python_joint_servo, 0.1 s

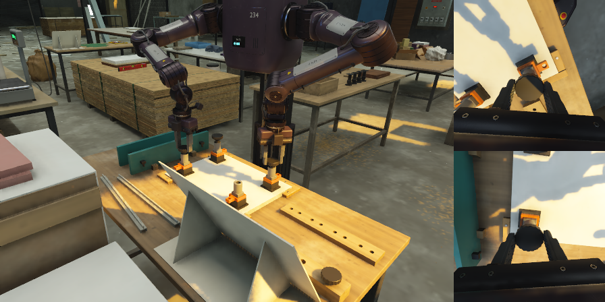R joints 71 32 -99 104 -74 -20 156, 382 -98 130, 0 0 -100, -7 100 0, 47. L joints 81 61 -125 132 -58 -30 -157, 252 222 129, 0 0 -100, -77 64 0, 47. Torso joints 878. Base. Camera 1128 744 625, -70 -58 -42, -65 76 1
right.servo_j([1.233, 0.567, -1.732, 1.817, -1.299, -0.357, 2.724])
right.gripper.move(0.047)
left.servo_j([1.416, 1.066, -2.179, 2.298, -1.019, -0.530, -2.738])
left.gripper.move(0.047)
torso.move(0.878)
base.move(0.000, 0.000, 0.000)

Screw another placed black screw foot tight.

right.servo_j([1.230, 0.567, -1.734, 1.814, -1.296, -0.358, 2.720])
right.gripper.move(0.062)
left.servo_j([1.413, 1.077, -2.181, 2.298, -1.005, -0.534, -2.755])
left.gripper.move(0.062)
